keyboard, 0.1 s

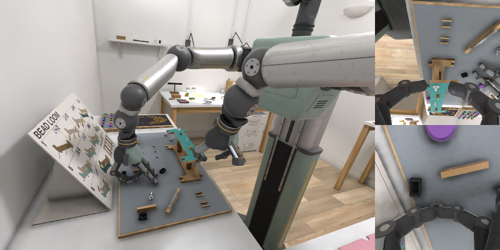R -170 439 524, 1 100 0, 98 -1 18, 0, tips 0 -10 128, 23 91 138, 0 5 129, -23 92 138. L 98 298 478, -12 91 39, -96 0 -29, 28, tips 0 24 129, 23 -102 129, 0 -22 131, -23 -102 129. Camera 456, 3 37 93, 100 -9 0

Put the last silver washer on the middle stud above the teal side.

R> r4 index 0 -2 0 L> x1
